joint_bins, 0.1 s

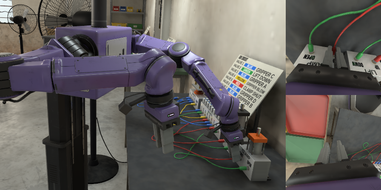R joints 143 91 41 122 -55 -100 17, 427 -360 213, 14 14 -98, -70 72 0, 23. L joints 88 -10 55 45 -63 -72 101, 627 -24 41, 27 11 -96, -39 92 0, 11. Torso joints 831. Base. Camera 554 -975 541, -29 91 -30, 95 32 5

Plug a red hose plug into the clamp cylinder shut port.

128 127 128 128 128 129 128 63 127 127 128 126 128 128 127 61 128 128 128 128
